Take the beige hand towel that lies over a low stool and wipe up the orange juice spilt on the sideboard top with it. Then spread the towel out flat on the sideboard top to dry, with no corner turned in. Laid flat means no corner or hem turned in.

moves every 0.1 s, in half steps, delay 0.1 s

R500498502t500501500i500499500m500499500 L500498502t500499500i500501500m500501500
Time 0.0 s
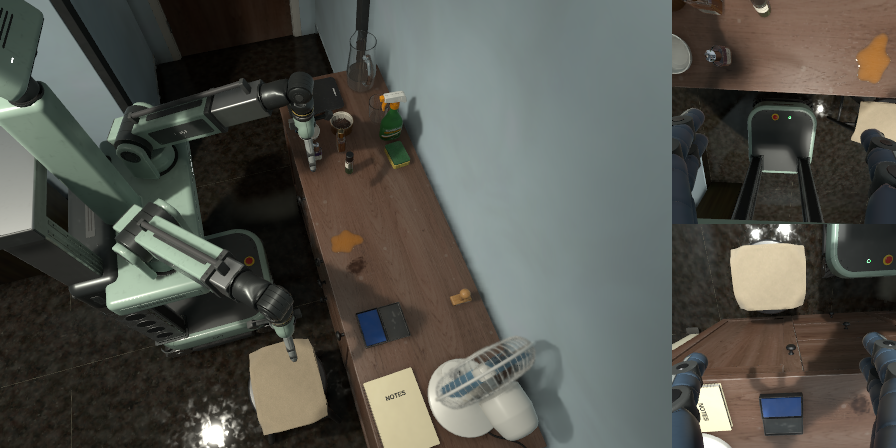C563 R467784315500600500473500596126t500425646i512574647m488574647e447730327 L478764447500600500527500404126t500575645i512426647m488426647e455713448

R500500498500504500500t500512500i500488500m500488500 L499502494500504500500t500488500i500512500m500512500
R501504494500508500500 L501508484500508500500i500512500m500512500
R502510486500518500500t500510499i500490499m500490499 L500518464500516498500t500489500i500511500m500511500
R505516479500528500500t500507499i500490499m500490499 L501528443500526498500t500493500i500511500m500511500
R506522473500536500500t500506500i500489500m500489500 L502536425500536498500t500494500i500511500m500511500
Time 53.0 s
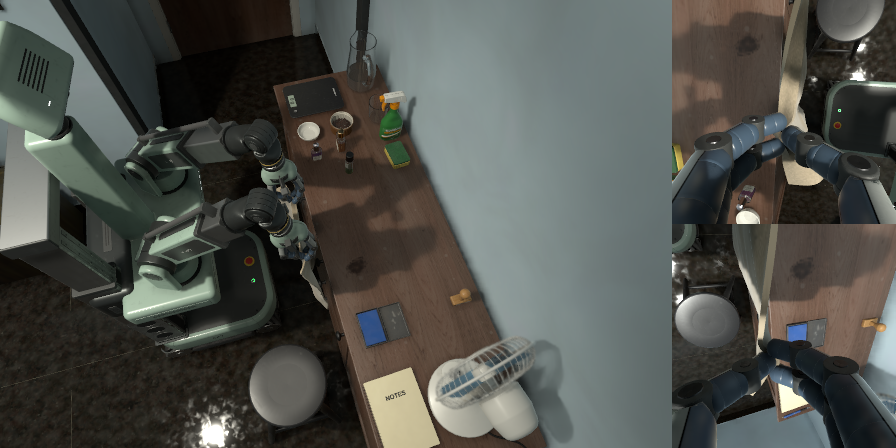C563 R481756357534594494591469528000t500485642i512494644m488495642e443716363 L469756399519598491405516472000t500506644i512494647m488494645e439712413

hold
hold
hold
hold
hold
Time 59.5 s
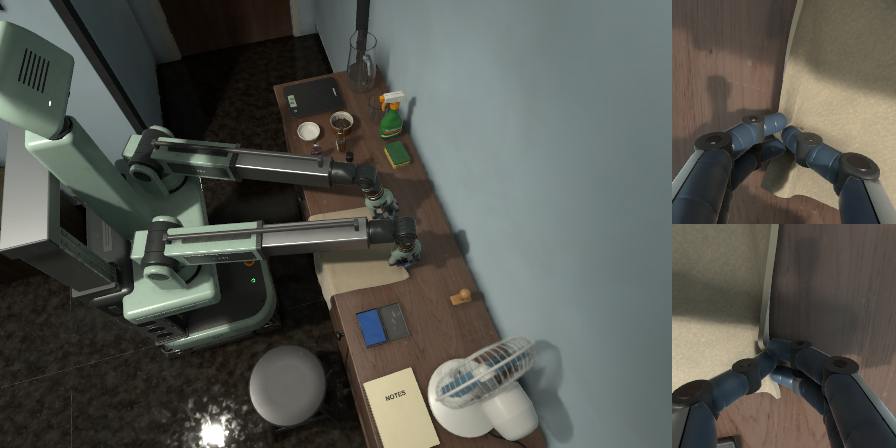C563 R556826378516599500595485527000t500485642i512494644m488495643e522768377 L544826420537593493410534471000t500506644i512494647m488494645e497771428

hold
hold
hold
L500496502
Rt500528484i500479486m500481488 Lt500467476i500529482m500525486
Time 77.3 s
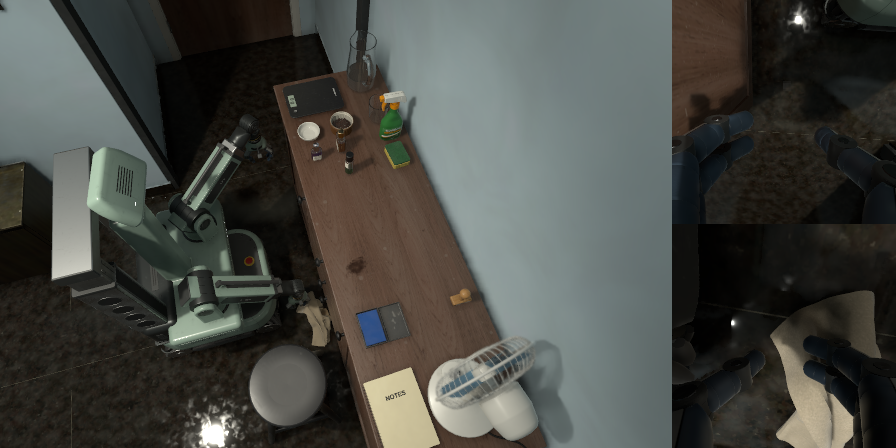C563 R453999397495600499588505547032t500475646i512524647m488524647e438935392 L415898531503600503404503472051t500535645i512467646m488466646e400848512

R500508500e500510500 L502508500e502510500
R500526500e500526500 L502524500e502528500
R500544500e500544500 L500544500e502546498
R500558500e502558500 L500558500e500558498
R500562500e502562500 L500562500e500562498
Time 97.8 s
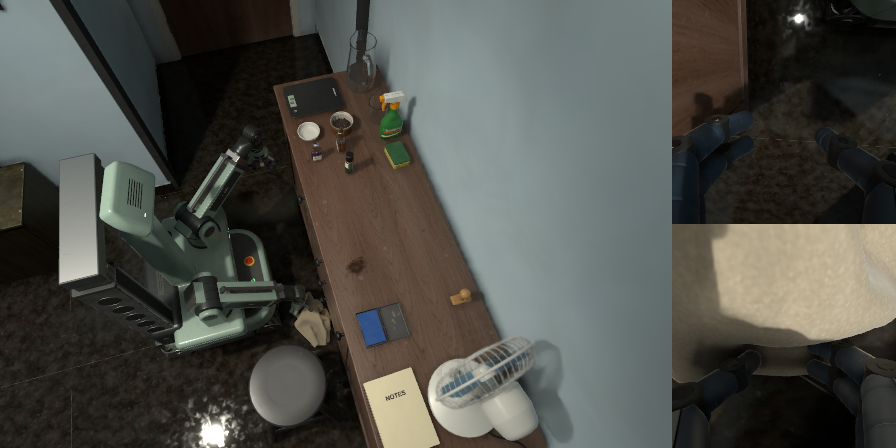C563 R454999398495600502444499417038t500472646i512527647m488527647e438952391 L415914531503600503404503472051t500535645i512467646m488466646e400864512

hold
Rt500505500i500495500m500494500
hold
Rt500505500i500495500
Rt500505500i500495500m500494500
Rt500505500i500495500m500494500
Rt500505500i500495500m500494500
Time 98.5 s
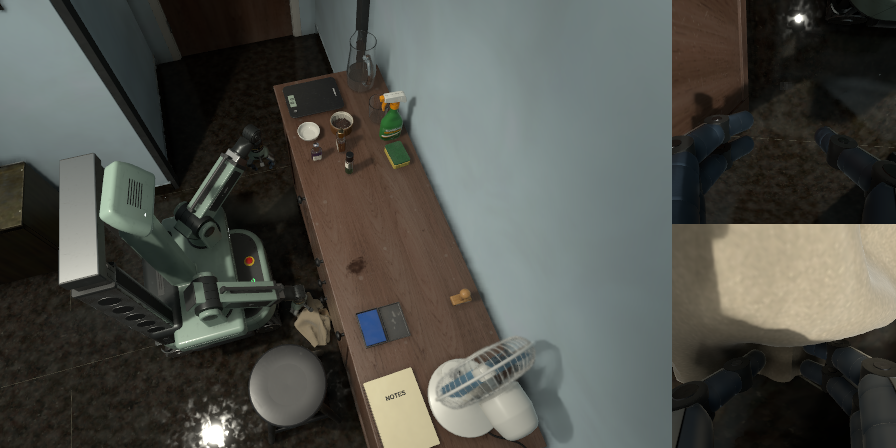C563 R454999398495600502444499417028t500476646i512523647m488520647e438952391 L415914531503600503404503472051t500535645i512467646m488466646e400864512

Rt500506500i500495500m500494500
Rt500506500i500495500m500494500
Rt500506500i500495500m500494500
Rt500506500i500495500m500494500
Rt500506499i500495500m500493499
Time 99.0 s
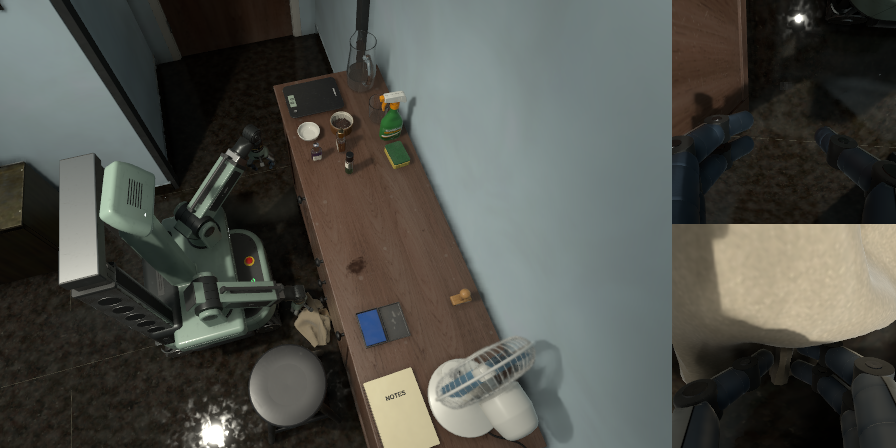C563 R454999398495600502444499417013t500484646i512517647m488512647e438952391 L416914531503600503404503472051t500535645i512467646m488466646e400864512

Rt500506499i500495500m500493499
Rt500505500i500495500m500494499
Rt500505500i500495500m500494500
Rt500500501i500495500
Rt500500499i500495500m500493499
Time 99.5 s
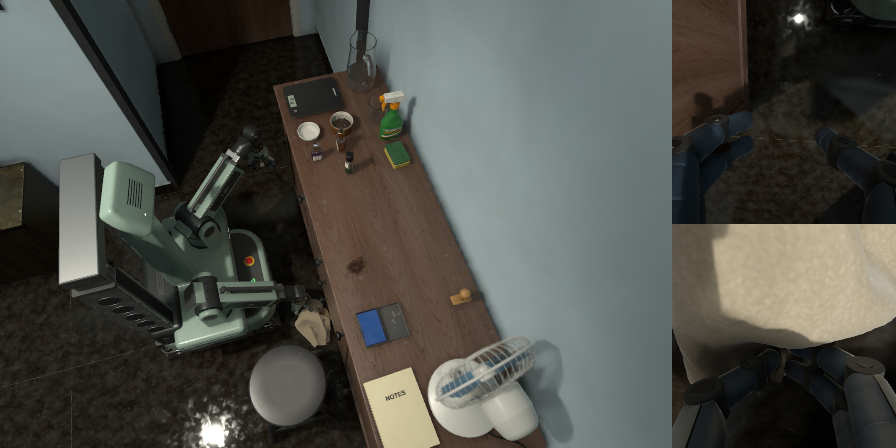C563 R454999398495600502444499417004t500488646i512510647m488507648e438952391 L415914531503600503404503472051t500535645i512467646m488466646e400864512

Rt500500499i500495500m500497498
Ri500495500
Ri500495500m500499499
Ri500499500m500498499
Rt500515493i500489495m500487494
Rt500529483i500478487m500476486
Rt500537473i500471481m500468479
Rt500536474m500469480
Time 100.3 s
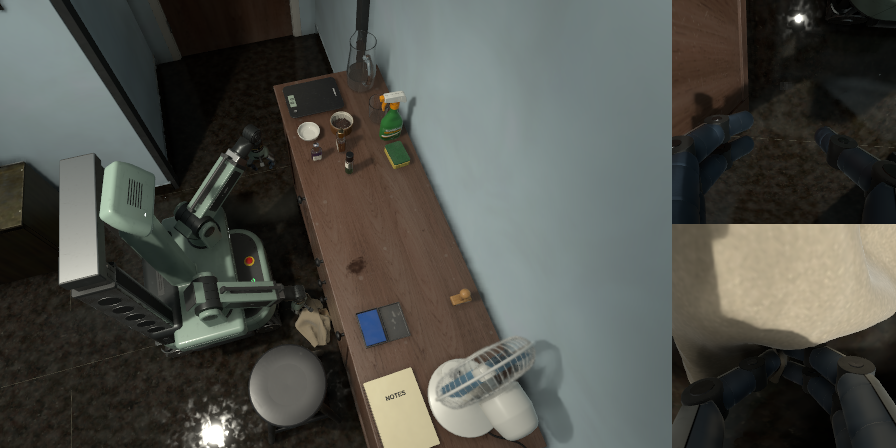C563 R454999398495600502444499417000t500490644i512505645m488504646e438952391 L416914531503600503404503472051t500535645i512467646m488466646e400864512

Rt500535475i500472483
hold
hold
hold
hold
hold
hold
R500500500
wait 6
R500500500
hold
hold
R500498500
R500494500e500494500 L500494500e500496500
R500486500e500488500 L500486500e502486498
R500478500e500478500 L500476500e502478498
R500470500e500470500 L500468500e502470498
R500462500e500462500 L500462498e500464498
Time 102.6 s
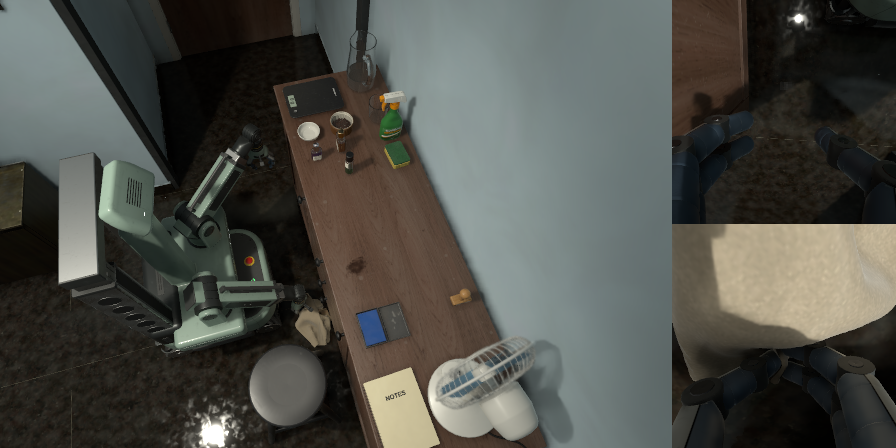C563 R454999398495600502444499417000t500490644i512505645m488504646e438950391 L416912531503600503404503472051t500535645i512467646m488466646e400862512

R500454500e500454500 L500454498e502456500
R500446500e500448500 L500446500e502448500
R500438500e500440500 L502438500e502440500
R500432500e498434500 L500432500e502436500
R500430500e498434500 L500430500e502434500
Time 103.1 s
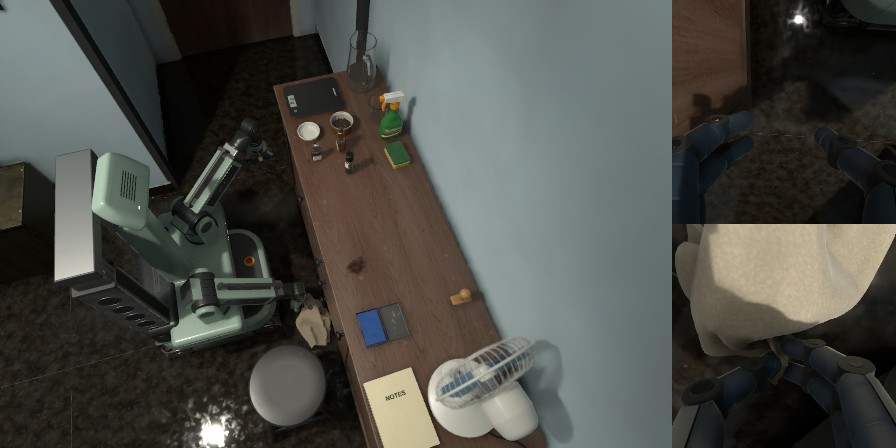C563 R454999398495600502444499417000t500490644i512505645m488504646e438940391 L416902531503600503404503472051t500535645i512467646m488466646e400852512

R502436500e500438500 L500436500e502440500
R502440500e500442500 L500440500e502442500
R500440500e500442500 L500440500e502442500
R500444500e498444500 L500444500e502444500
R500442500e498442500 L500442500e502442500
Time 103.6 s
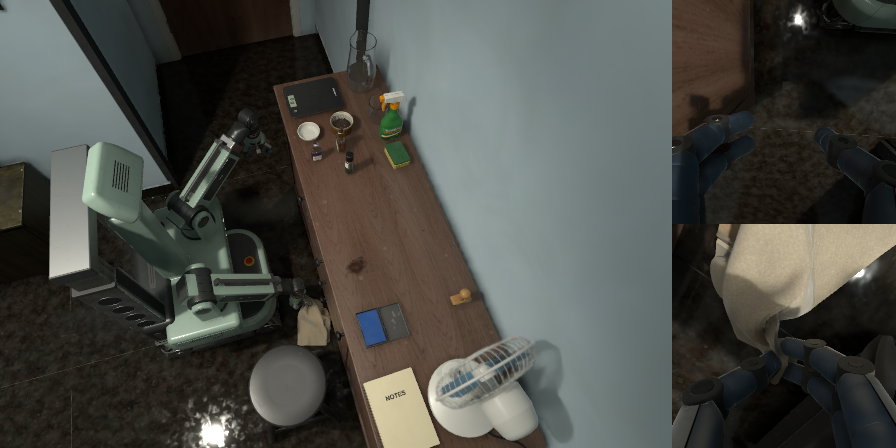C563 R454999398495600502444499417000t500490644i512505645m488504646e438924391 L416888531503600503404503472051t500535645i512467646m488466646e400836512

R500442500e500442500 L500440500e502442500
R500440500e498440500 L500440500e502440500
R500440500e498440500 L500440500e502440500
R500440500e500440500 L500440500e502442500
R500438500e498440500 L502438500e502440500
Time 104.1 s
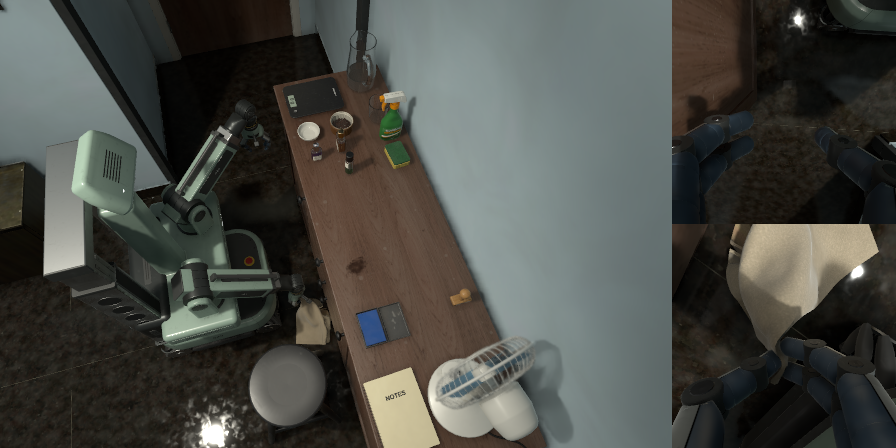C563 R454990398495600502444499417000t500490644i512505645m488504646e438912391 L415875531503600503404503472051t500535645i512467646m488466646e400824512

R500442500e500442500 L502440500e502442500
R500440500e500442500 L500440498e502442500
R500440500e500442500 L500440498e500442498
R500444500e500446500 L500446500e500448500
R500452500e500454500 L500452500e502454500
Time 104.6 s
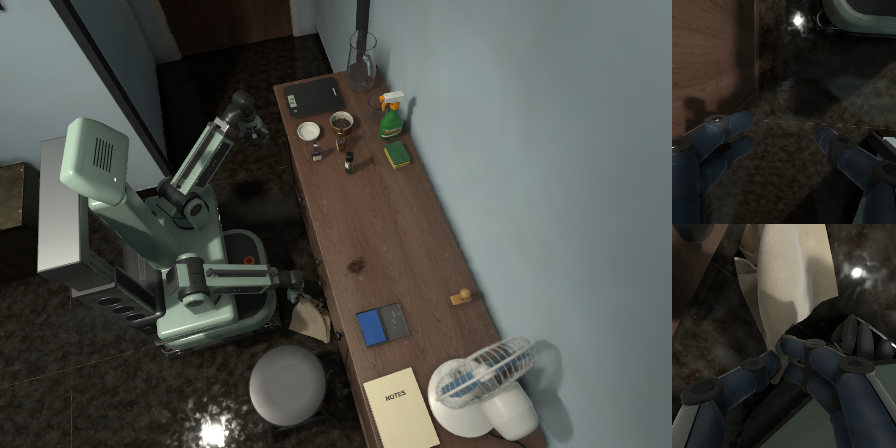C563 R454979398495600502444499417000t500490644i512505645m488504646e438902391 L416864531503600503404503472051t500535645i512467646m488466646e400814512

R500456500e500458500 L500456500e502458500
R500458500e500458500 L500456500e502458500
R500452500e500452500 L500452500e502452500
R500446500e500446500 L500446500e502446500
R500442500e500442500 L500442500e502442500
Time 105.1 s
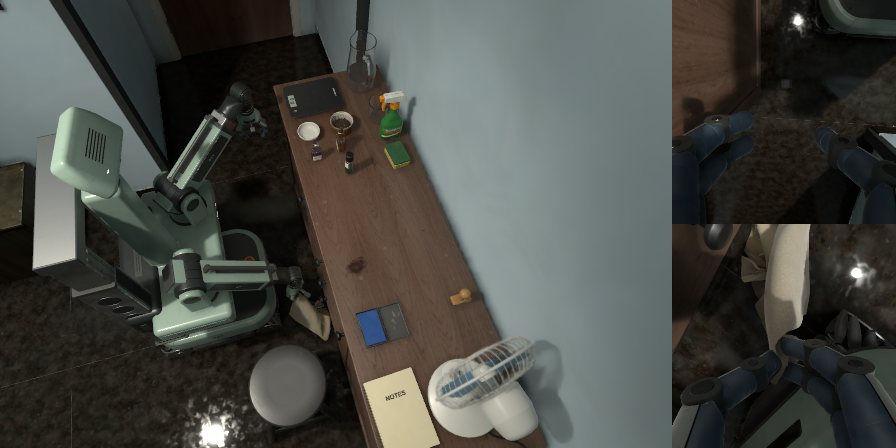C563 R454968398495600502444499417000t500490644i512505645m488504646e438890391 L416853531503600503404503472051t500535645i512467646m488466646e400802512

R500440500e500442500 L500440500e502442500
R500444500e500446500 L500444500e502446500
R500448500e500450500 L500448500e502450500
R500452500e500452500 L500452500e502452500
R500448500e500448500 L500448500e502448500
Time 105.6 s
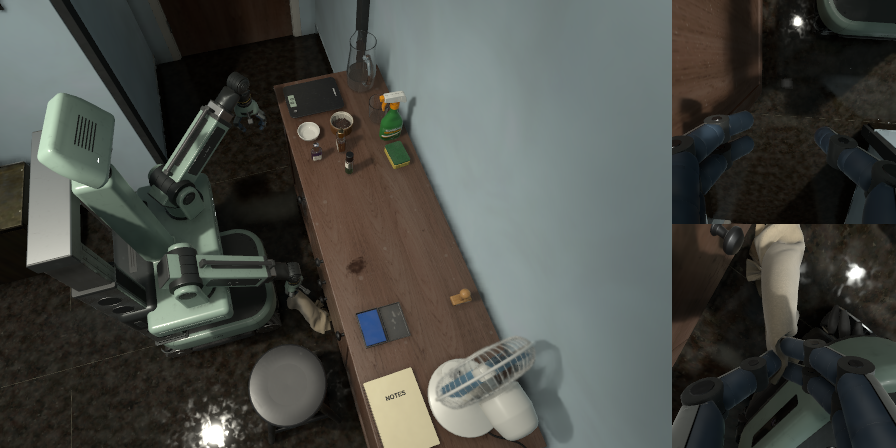C563 R454957398495600502444499417000t500490644i512505645m488504646e438879391 L415842531503600503404503472051t500535645i512467646m488466646e400791512

R500444500e500444500 L502444500e502444500
R502442500e500442500 L502442498e502442500
R502440500e500442500 L500440498e502442500
R500440500e500442500 L500440500e502442500
R500442500e498444500 L500442500e502444500
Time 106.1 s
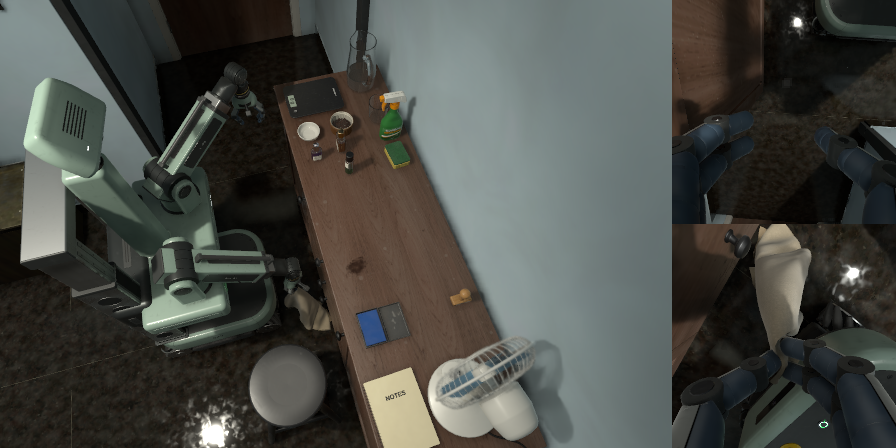C563 R454946398495600502444499417000t500490644i512505645m488504646e438870391 L416832531503600503404503472051t500535645i512467646m488466646e400782512

R500442500e498444500 L500442500e502444500
R500444500e500444500 L500444500e502444500
R500448500e500448500 L500448500e502448500
R500454500e500454500 L500454500e500454500
R500462500e500462500 L500462500e502464498
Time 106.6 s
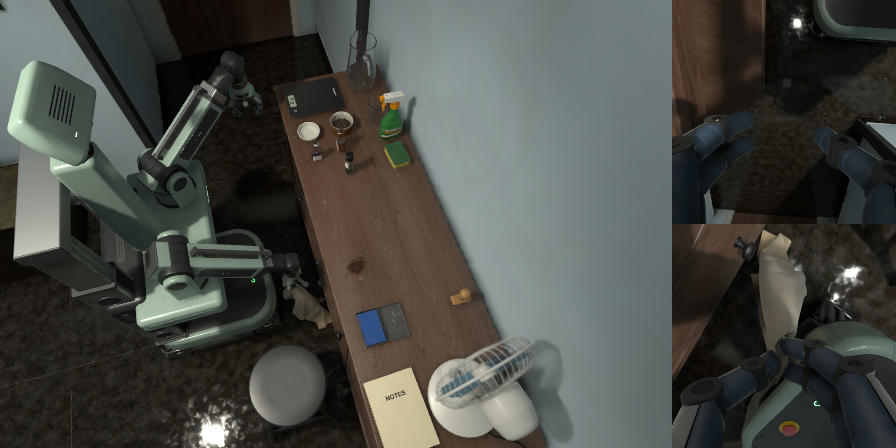C563 R454934398495600502444499417000t500490644i512505645m488504646e438856391 L416819531503600503404503472051t500535645i512467646m488466646e400768512

R500470500e500472500 L500472500e502472500
R500480500 L500480500
hold
hold
hold
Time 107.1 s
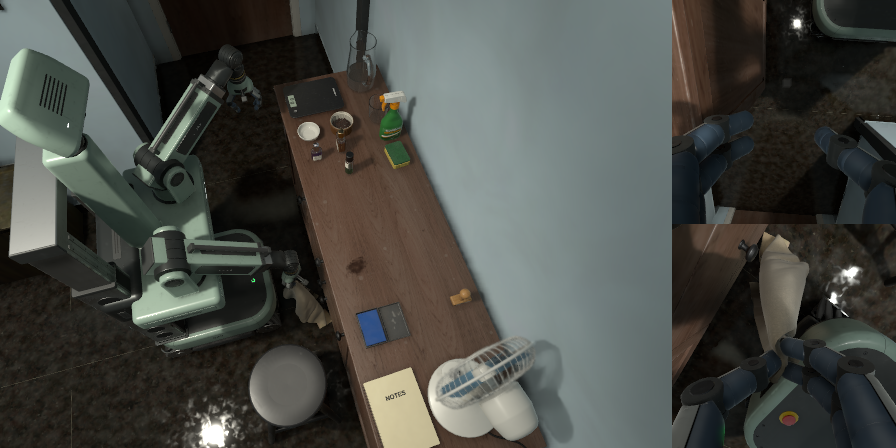C563 R454929398495600502444499417000t500490644i512505645m488504646e438852391 L415815531503600503404503472051t500535645i512467646m488466646e400764512

hold
R500496500
R500492500 L502494498
R500484500e500486500 L502486498e502486498
R500472500e500474500 L502472500e502472500
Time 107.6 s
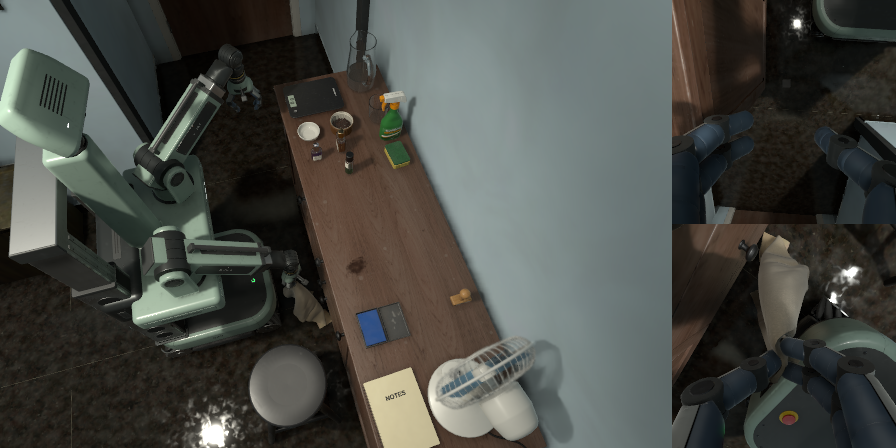C563 R454929398495600502444498417000t500490644i512505645m488504646e438851391 L416814531503600503404503472051t500535645i512467646m488466646e400763512

R502458500e500460500 L500458500e502460500
R502446500e500448500 L500446500e502448500
R500434500e498436498 L500434500e502438500
R500430500e498432498 L500430500e502434500
R500434500e498436498 L500434500e502436500
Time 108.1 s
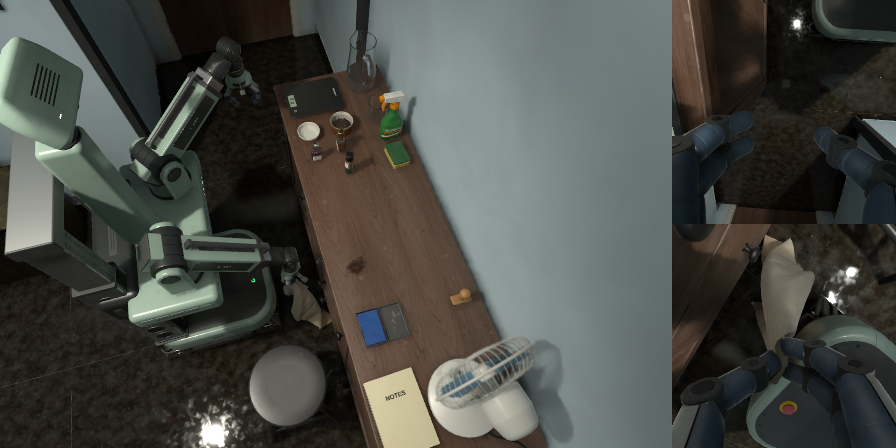C563 R454919398495600502444499417000t500490644i512505645m488504646e438840391 L416804531503600503404503472051t500535645i512467646m488466646e400752512

R500438500e498440500 L500438500e502440500
R500440498e498442500 L500440500e502442500
R500438498e498440500 L500438500e502440500
R500440500e500440500 L500440498e502442500
R500438500e500440500 L500438498e502440500
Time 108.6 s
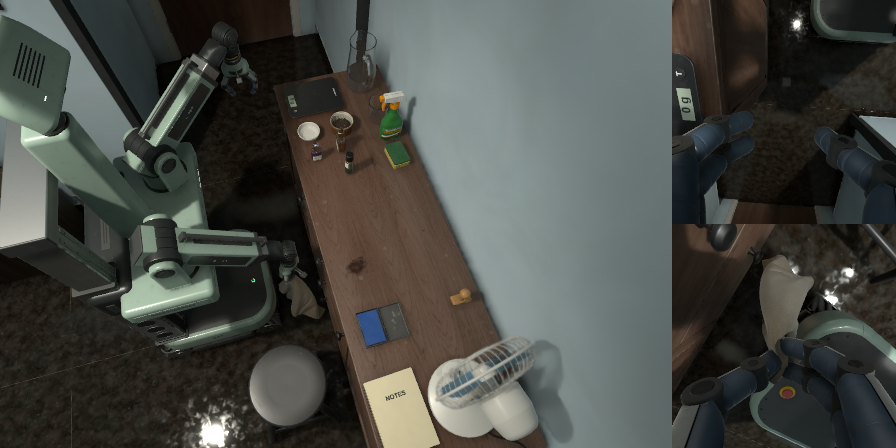C563 R454905398495600502444499417000t500490644i512505645m488504646e438828391 L416791531503600503404503472051t500535645i512467646m488466646e400740512

R500442500e500442500 L500442498e502442500
R500438500e500440500 L500438500e502440500
R500442500e500442500 L502440500e502442500
R502440500e500442500 L502440500e502442500
R502444500e500444500 L500444500e502444500
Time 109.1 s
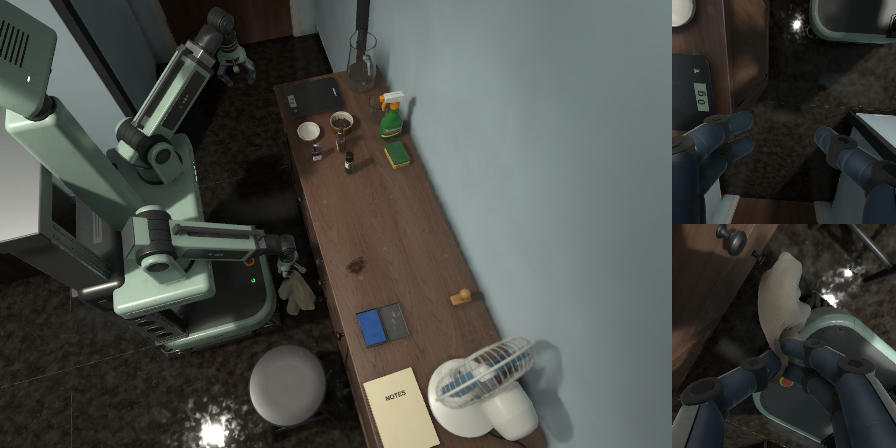C563 R454893398495600502444499417000t500490644i512505645m488504646e438815391 L416779531503600503404503472051t500535645i512467646m488466646e400727512

R500446500e500448500 L500448500e500448500
R500456500e500456500 L500456500e500456500
R500470500e500468500 L500470500e500470498
hold
hold
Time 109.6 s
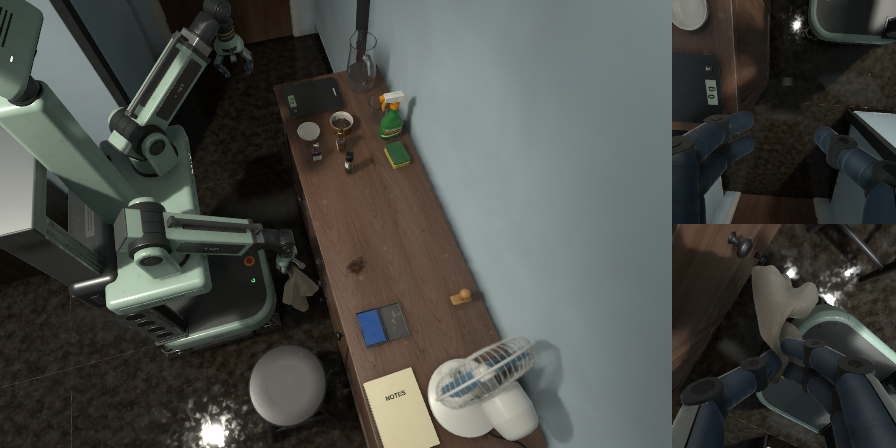C563 R454884398495600502444499417000t500490644i512505645m488504646e438807392 L416770531503600503404503472051t500535645i512467646m488466646e400719512

hold
hold
hold
R500496500502458498500
R500496500504416499500
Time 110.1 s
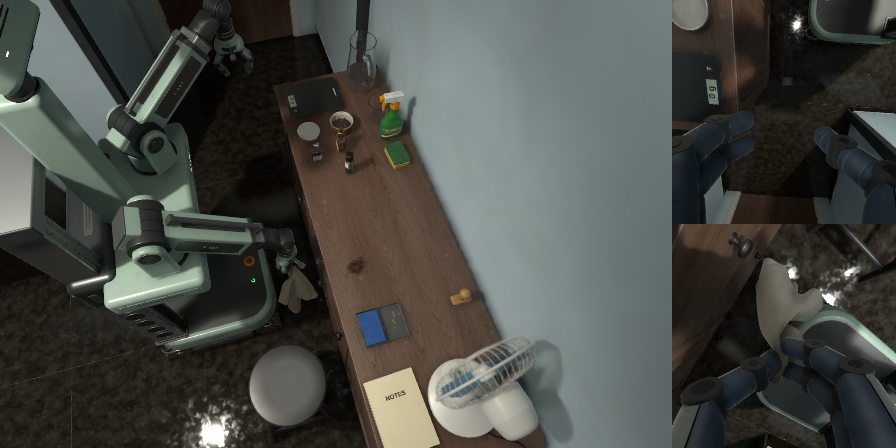C563 R454884398495600502444499417000t500490644i512505645m488504646e438807392 L416769531503600503404503472051t500535645i512467646m488466646e400719512

R500496500507382497500
R500498500507372497500m500470481
R500498498507368497500
R500498498507368497500
R500498500507368497500
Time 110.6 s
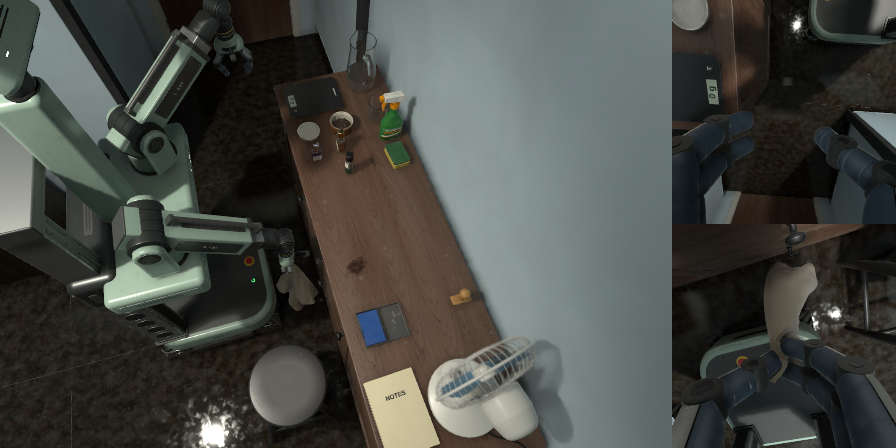C563 R454884398495600502524503403000t500490644i512505645m488503646e438807391 L415769531503600503404503472051t500535645i512467646m488466646e400719512

R500498500506368499500t500534476
R500498500506366499500
R500498500508366499500
R500498500509366497500
R502496498507374497500
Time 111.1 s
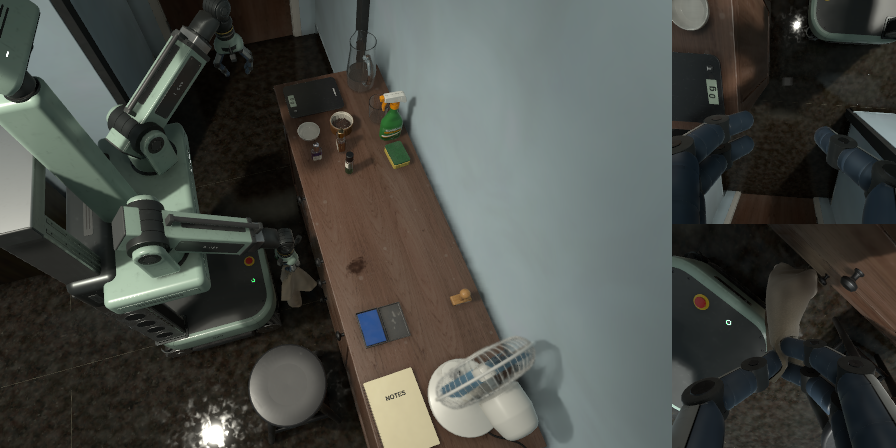C563 R454884398495600502589505456000t500491643i512505645m488503646e438807392 L415769531503600503404503472051t500535645i512467646m488466646e400719512

R506486491504406499500
R513474480502444500500 L502498498
R526452462500468502500 L514500490496502499500
R537432443498476502500 L528504478492502497500
R545416430497480504500 L553512458487500492500
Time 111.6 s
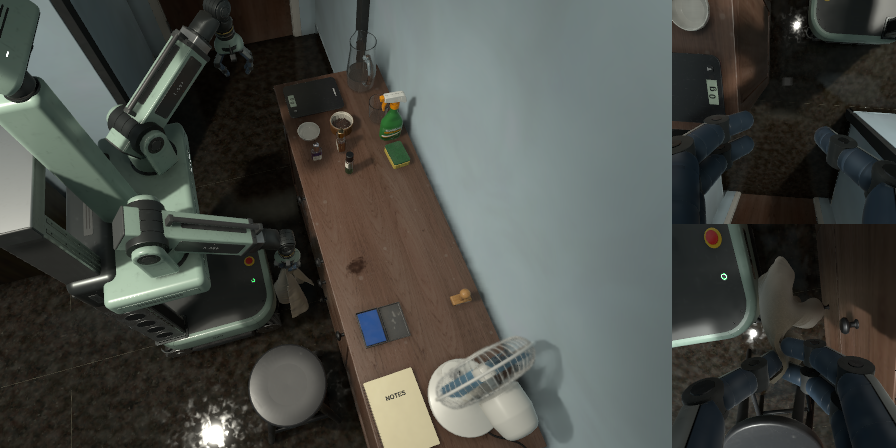C563 R456879394494600501598505518000t500491643i512505645m488503646e441802388 L417769530503600501404503473051t500535645i512467646m488466646e401719512

R549406423497484506500 L574520439482500487500
R551400421499490506500 L593524426476500482500
R549396421499494506500 L602526417473502482500
R544392426501498506500 L604528415471502481500
R539386431 L607528414471502481500
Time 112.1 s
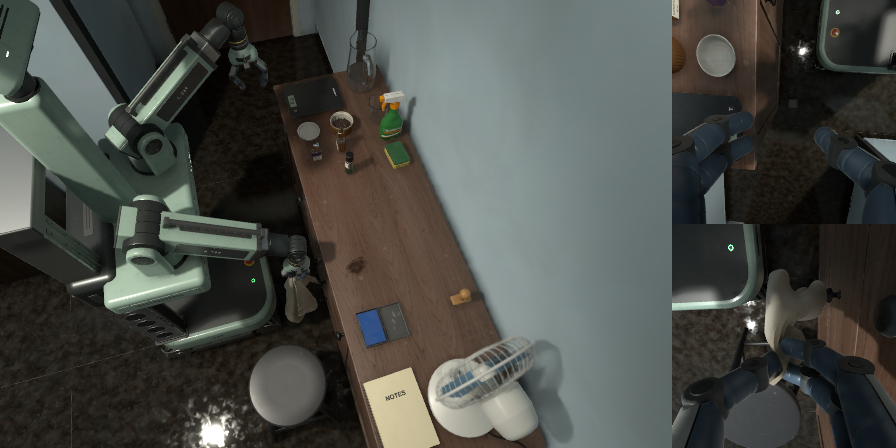C563 R465861380491600500596508527000t500491643i512505645m488503646e448789378 L431774518511599489404508472051t500535645i512467646m488466646e408722509

R534380441501500504500 L601528413471500481500
R530376448 L595526414469500481500
R527372460 L576522415464500482500
R523368469 L558520416460502486500
R519366483 L540516415455504489500
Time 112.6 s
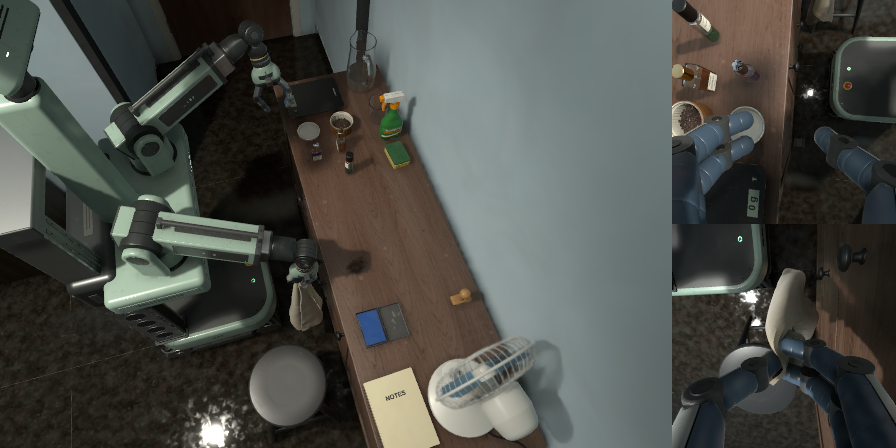C563 R473833367489599501596510527000t500491643i512505645m488503646e455766367 L453780497523591465405513471051t500535645i512467646m488466646e420732504

R515364492500500498500 L529514416453504491500
R514364502499500496500 L523514417451504490500
R513364510499500492500 L521514416451504490500
R513364518500498490500 L519514416451504490500
R512364524500498486500 L519514416453504491500
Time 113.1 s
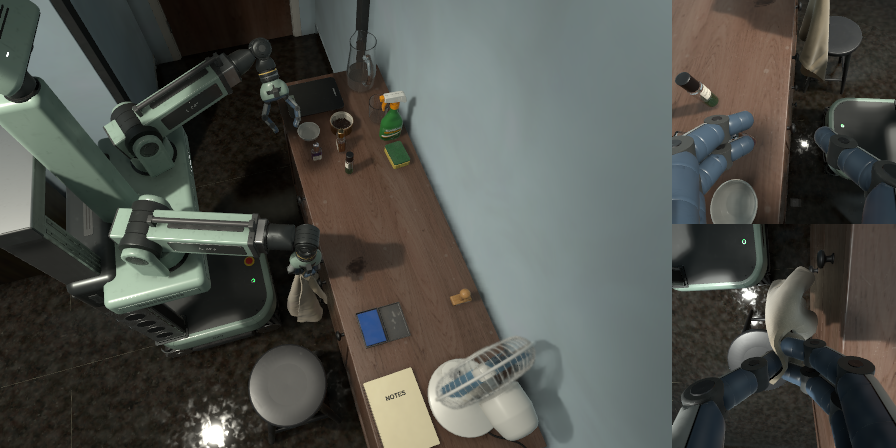C563 R476805366492600501596507527000t500491643i512505645m488503646e456744367 L459783479527572436405509470051t500535645i512467646m488466646e422744503

R511364530501500484500 L519514416453506493500
R511366532501500482500 L521514416453506493500
R509366534501500482500 L521514416453504493500
R507366535501500480500 L521516416453504493500
R505366535501500478500 L519516418455504493500
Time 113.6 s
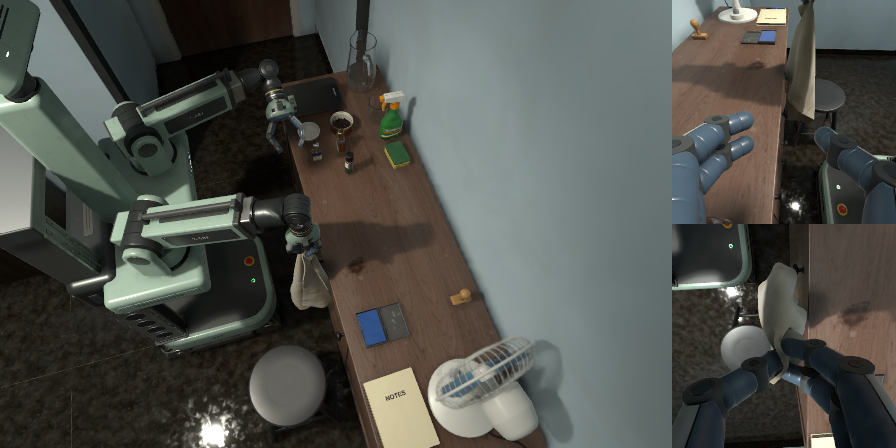C563 R479780371503600501596497527000t500491643i512505645m488503646e453727371 L463785462527547416404504471051t500535645i512467646m488466646e425756500

R503368535502500476500 L518514424457504493500
R499368534502500476500 L514510437465502492500
R495368534504498476500 L511508455475502494500
R493372531504498476500 L506504475
R491380529503498478500 L504502488494500499500
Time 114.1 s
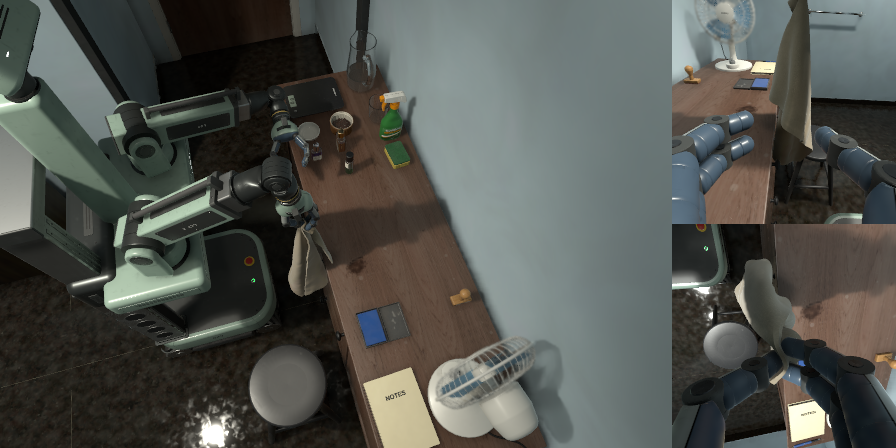C563 R479752378520598501594480527000t500491643i512505646m488503646e446706376 L466788447527520406404500473051t500535645i512467646m488466646e428770493

R492404523503500482500
R493430517504500486500
R496460510
hold
hold
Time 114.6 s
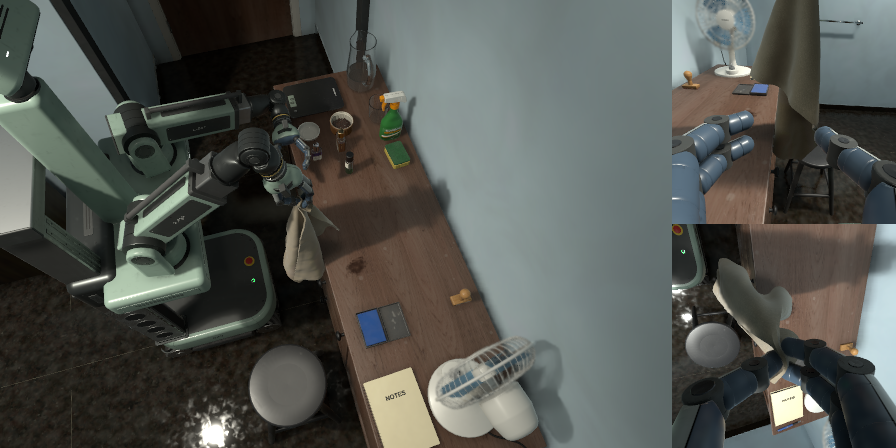C563 R478732383532595504591468527000t500491643i512506646m488503646e440692379 L466788445527518405404500473051t500535645i512467646m488466646e428772492

hold
hold
hold
hold
hold
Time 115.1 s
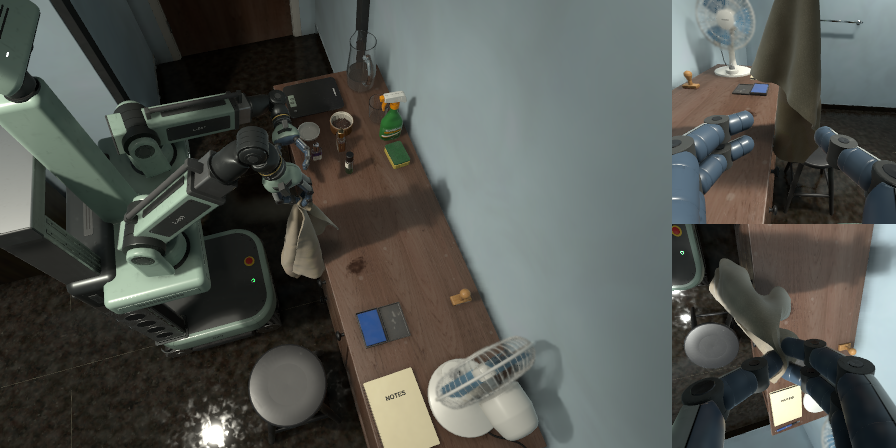C563 R478732383532595504591468527000t500491643i512506646m488503646e440692379 L466788445527518405404500473051t500535645i512467646m488466646e428772492

hold
hold
hold
hold
hold
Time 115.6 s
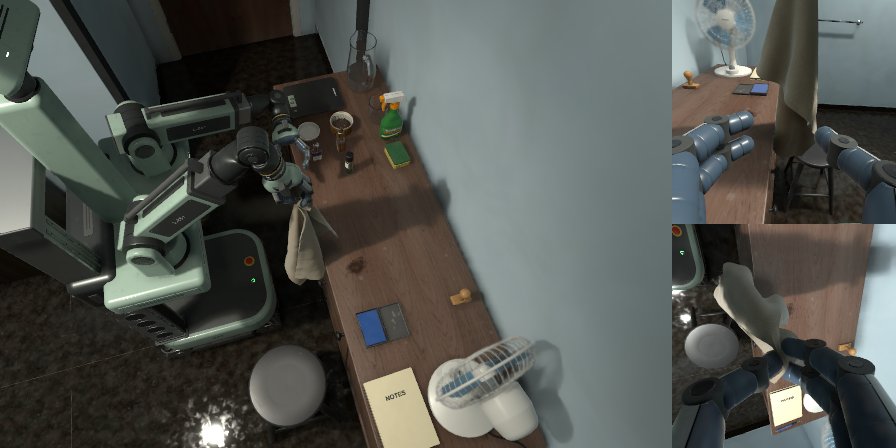C563 R478732383532595504591468527000t500491643i512506646m488503646e440692379 L466788445527518405404500473051t500535645i512467646m488466646e428772492

hold
hold
hold
hold
hold
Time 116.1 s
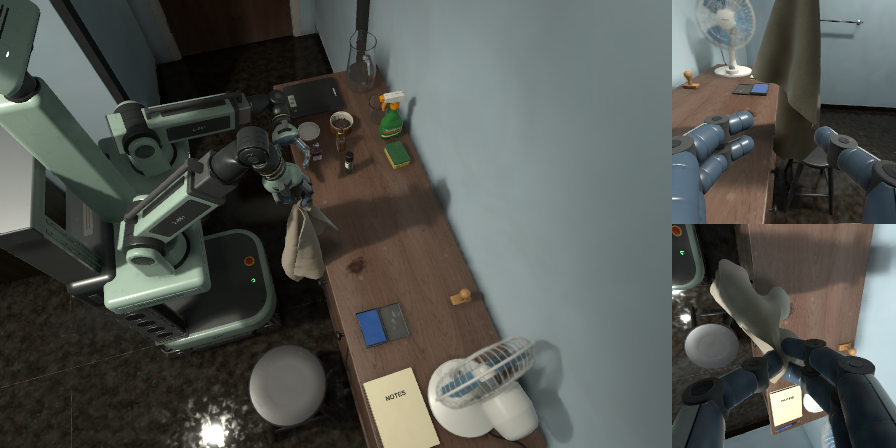C563 R478732383532595504591468527000t500491643i512506646m488503646e440692379 L466788445527518405404500473051t500535645i512467646m488466646e428772492

hold
hold
hold
hold
hold
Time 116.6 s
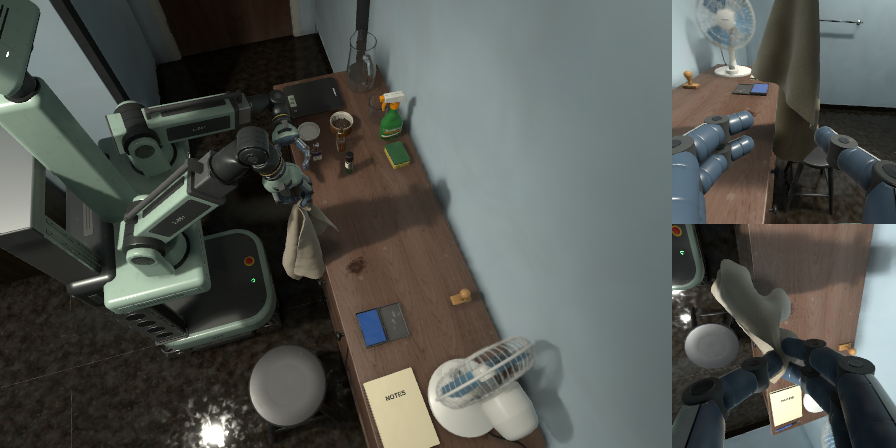C563 R478732383532595504591468527000t500491643i512506646m488503646e440692379 L466788445527518405404500473051t500535645i512467646m488466646e428772492

hold
hold
hold
hold
hold
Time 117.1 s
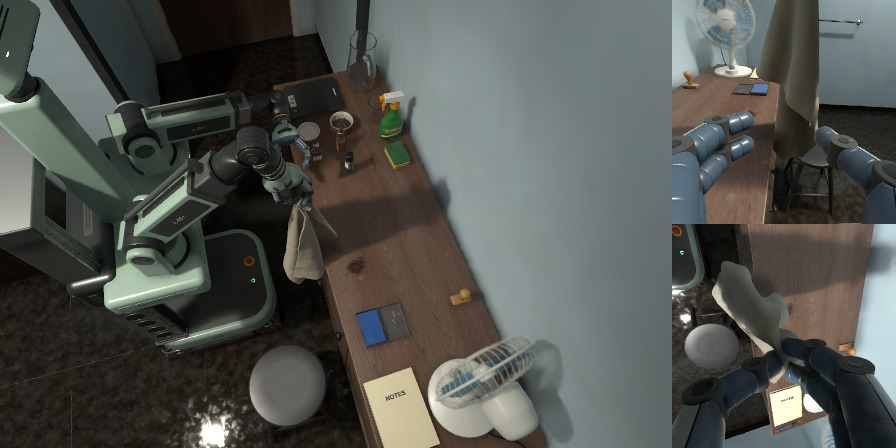C563 R478732383532595504591468527000t500491643i512506646m488503646e440692379 L466788445527518405404500473051t500535645i512467646m488466646e428772492

hold
hold
hold
hold
hold
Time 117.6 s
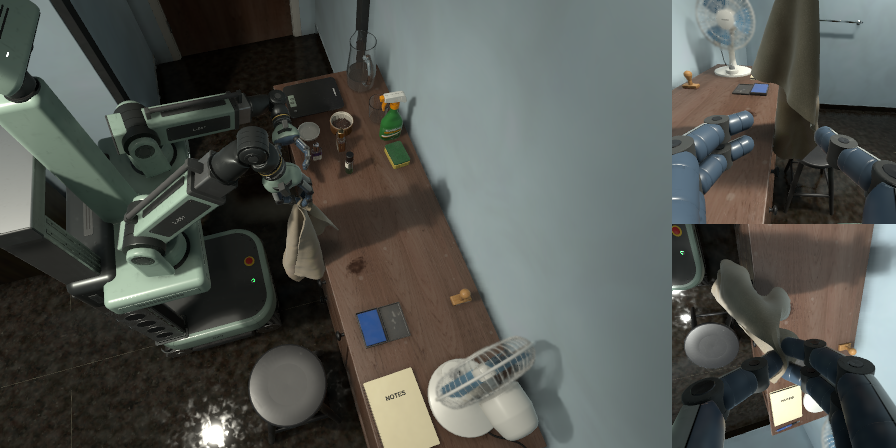C563 R478732383532595504591468527000t500491643i512506646m488503646e440692379 L466788445527518405404500473051t500535645i512467646m488466646e428772492

hold
hold
hold
hold
hold
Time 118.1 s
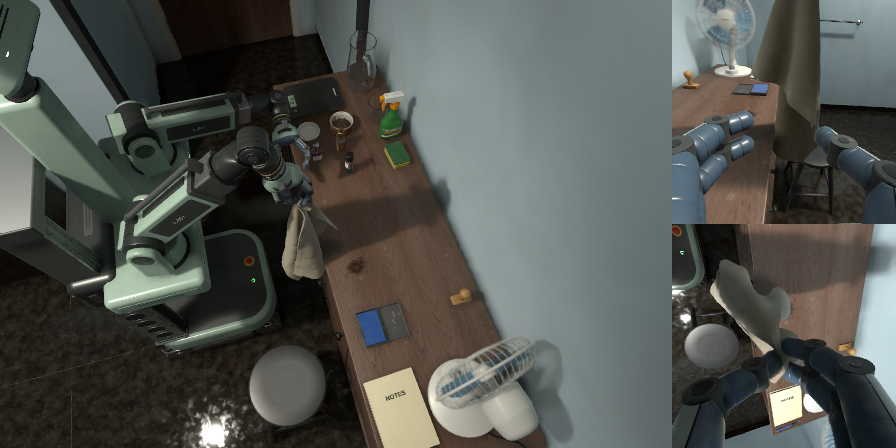C563 R478732383532595504591468527000t500491643i512506646m488503646e440692379 L466788445527518405404500473051t500535645i512467646m488466646e428772492

hold
hold
hold
hold
hold
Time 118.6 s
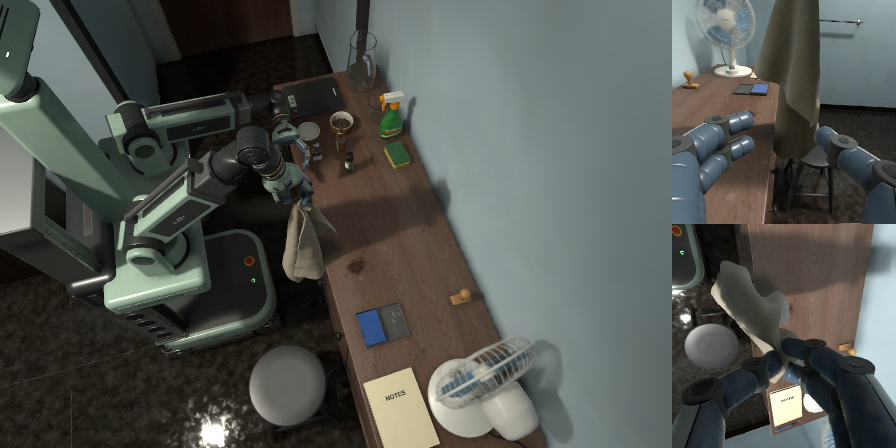C563 R478732383532595504591468527000t500491643i512506646m488503646e440692379 L466788445527518405404500473051t500535645i512467646m488466646e428772492

hold
hold
hold
hold
hold
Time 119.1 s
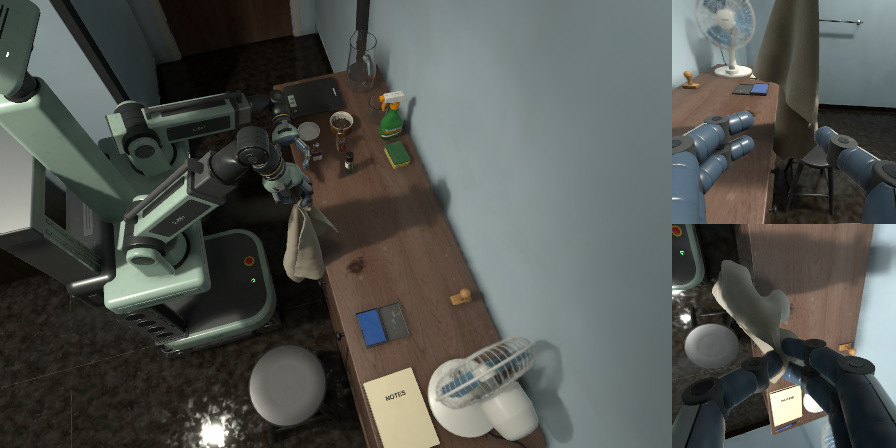C563 R478732383532595504591468527000t500491643i512506646m488503646e440692379 L466788445527518405404500473051t500535645i512467646m488466646e428772492

hold
hold
hold
hold
hold
R500498500496488499500
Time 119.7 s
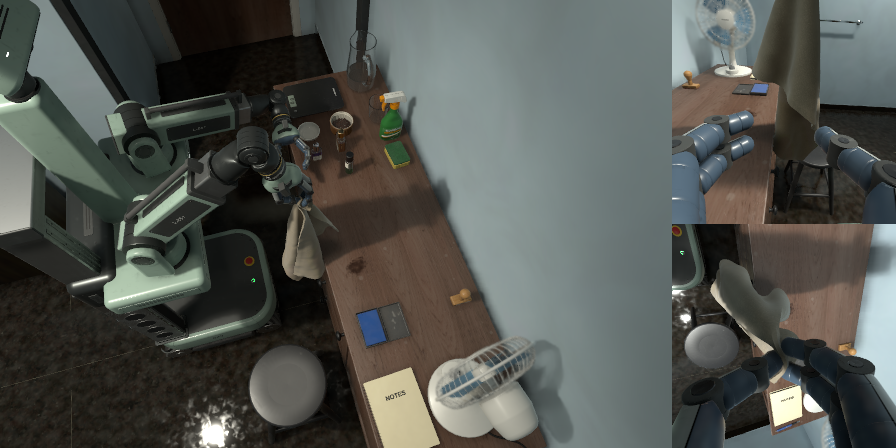C563 R478732383532595504591468527000t500491643i512506646m488503646e440692379 L466788445527518405404500473051t500535645i512467646m488466646e428772492

R500498500490476498500
R500498500484458498500
R500498500480444497500
R500498500476428496500
R500498500472416496500
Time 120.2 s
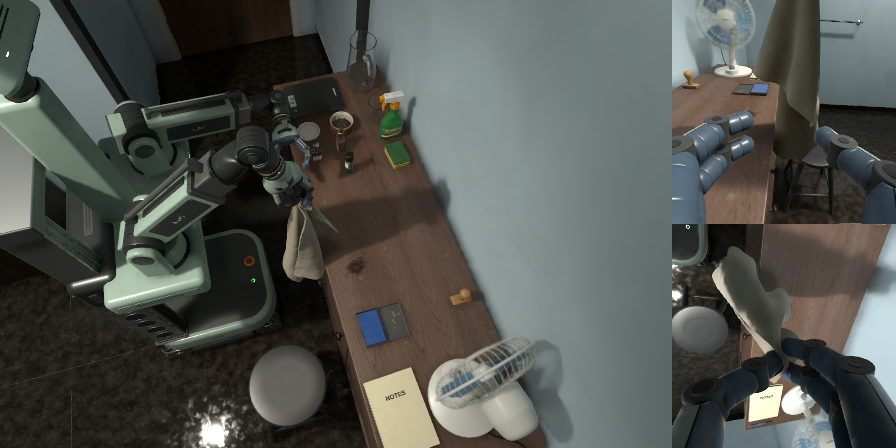C563 R478732383533594503581470551000t500491643i512506646m488503646e440692379 L466788445527518405404500473051t500535645i512467646m488466646e428772492

R500498500468408497500
R500498500466402497500
R500498500464400496500
R500498500464398496500
R500498500464398496500
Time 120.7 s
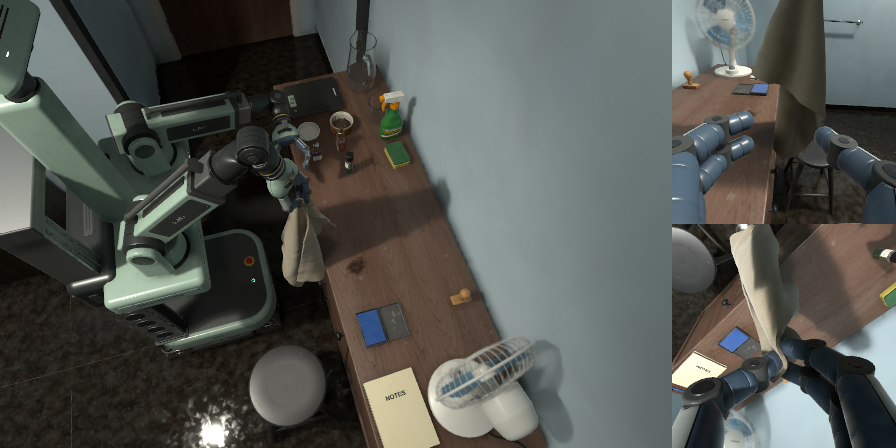C563 R478732383532595503522489597000t500491643i512506646m488503646e440692379 L466788445527518405404500473051t500535645i512467646m488466646e428772492

R500498500464396496500
R500498500464396494500
R500498500466396495500
R500498500466398497500
R502498500464398496500
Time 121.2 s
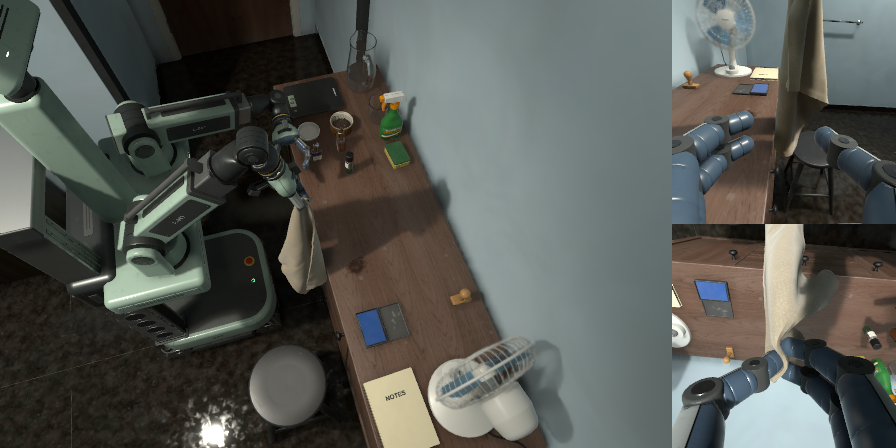C563 R478732383533594504450514585000t500492643i512506646m488503646e440692379 L466788445527518405404500473051t500535645i512467646m488466646e428772492

R502498500466404497500
R500500502468410495500
R500500502474426496500
R500498500480442497500
R500498500486460498500
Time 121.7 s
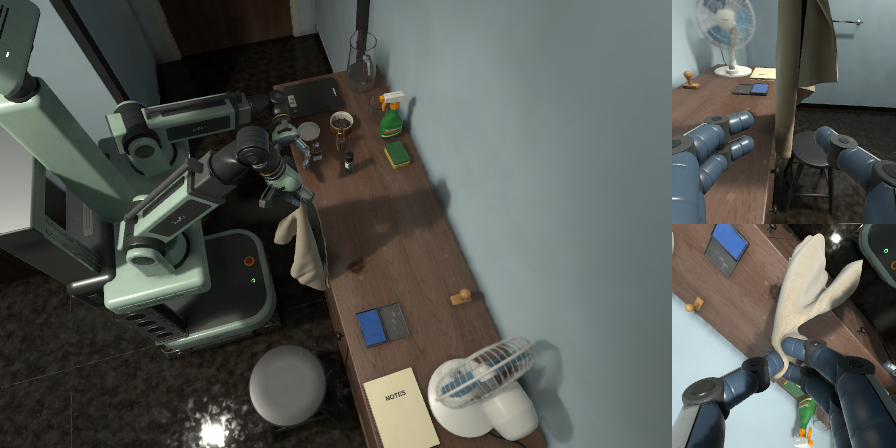C563 R478732383533594503412529538000t500492643i512506646m488503646e440692379 L466788445527518405404500473051t500535645i512467646m488466646e428772492

R500498500490472498500
hold
hold
hold
hold
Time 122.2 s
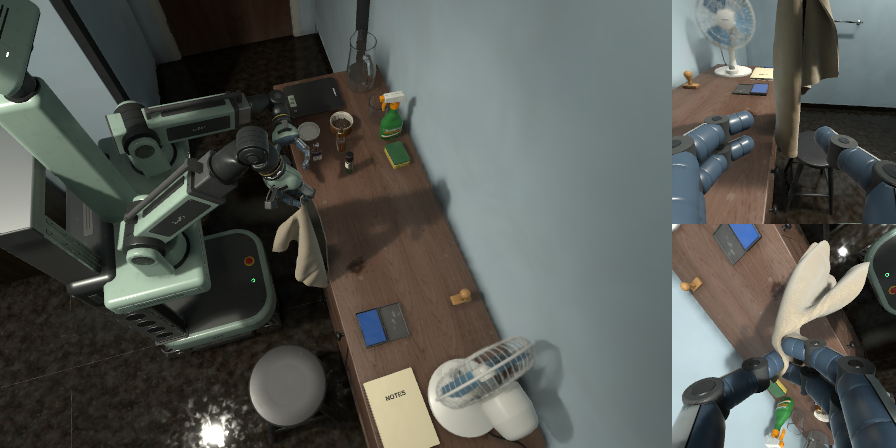C563 R478732383533594503408531526000t500492643i512506646m488503646e440692379 L466788445527518405404500473051t500535645i512467646m488466646e428772492

hold
hold
hold
hold
hold
